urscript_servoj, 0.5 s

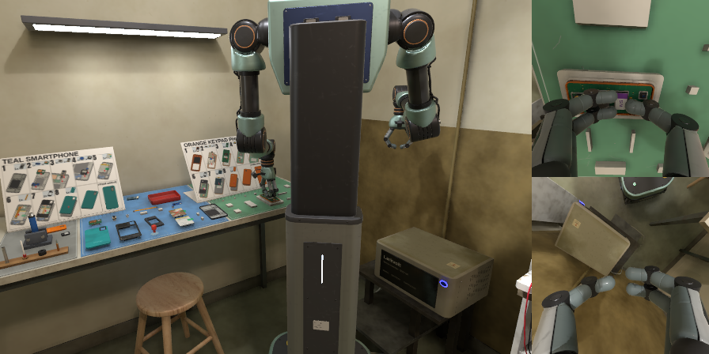R joints 16 16 97 16 -113 -76, 490 -322 230, 0 0 -100, 20 98 0, 13, tips 0 -15 130, 12 14 130, -12 15 131. L joints 1 2 79 2 -80 -141, 414 250 17, 0 0 -100, 77 64 0, 9, tips 0 14 129, 12 -12 131, -12 -12 131. Torso joints 907. Base. Camera -969 5 511, 95 17 -27, 17 -98 -3
servoj([0.2875, 0.2739, 1.6947, 0.2867, -1.9747, -1.3326]) # right
rq_move(229) # right
set_thumb([0.000, -0.015, 0.130]) # right
set_index([0.012, 0.014, 0.130]) # right
set_middle([-0.012, 0.015, 0.131]) # right
servoj([0.0158, 0.0308, 1.3861, 0.0329, -1.3954, -2.4580]) # left
rq_move(237) # left
set_thumb([0.000, 0.014, 0.129]) # left
set_index([0.012, -0.012, 0.131]) # left
set_middle([-0.012, -0.012, 0.131]) # left
set_torso([0.907])
set_base([0.000, 0.000, 0.0000])

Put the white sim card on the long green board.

set_index([0.012, 0.015, 0.131]) # right
servoj([0.0179, 0.0315, 1.3822, 0.0337, -1.3975, -2.4449]) # left
rq_move(228) # left
set_thumb([0.000, 0.017, 0.129]) # left
set_index([0.012, -0.014, 0.131]) # left
set_middle([-0.012, -0.014, 0.131]) # left
